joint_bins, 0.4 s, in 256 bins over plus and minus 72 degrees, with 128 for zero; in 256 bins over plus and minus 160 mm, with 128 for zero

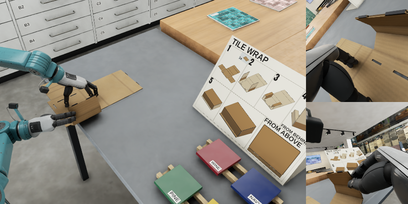R joints 23 14 -71 90 107 95 -30, 477 -106 71, 96 6 -29, 21 -83 52, 0, tips 16 40 124, 21 53 126, 4 51 124. L joints 55 11 -66 77 23 -63 44, 559 -1 16, 3 -2 -100, -95 32 -3, 94, tips 15 8 123, 21 -100 126, 4 -102 125. Torso joints 352. Base. Camera 274 -834 775, 45 58 -68, 79 -61 0

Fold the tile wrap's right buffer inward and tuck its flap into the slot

135 125 115 111 112 130 92 0 128 128 128 128 128 128 128 128 128 128 128 128 128 128 128 128 211 128 128 128 128 128 128 128 128 128 129 128 128 128
